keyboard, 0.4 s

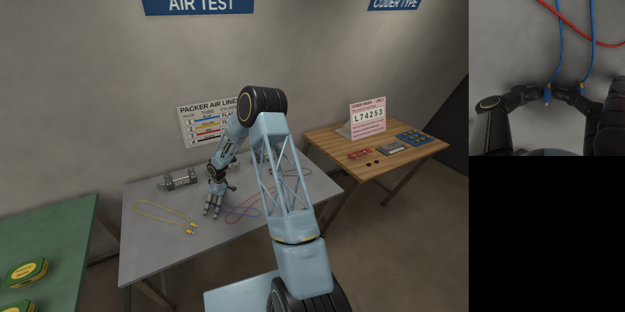R -85 911 653, 0 100 -1, -39 -1 -92, 18, tips 0 -22 158, 30 122 159, 0 19 160, -30 125 157. Base. Camera 915, 0 65 76, 100 0 0

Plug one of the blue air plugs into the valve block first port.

> x12 thumb 0 3 0 middle 0 -6 0
